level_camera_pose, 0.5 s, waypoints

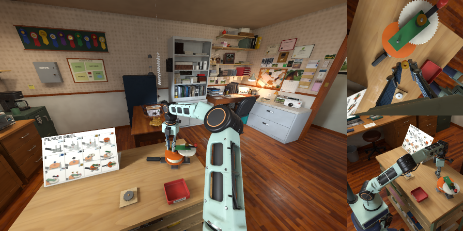R -18 500 629, 0 100 0, 91 0 -43, 24. Camera 682, 0 39 92, 100 0 0
R495625407500600500591500457024

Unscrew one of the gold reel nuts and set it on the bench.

R488632391500600500554500416014
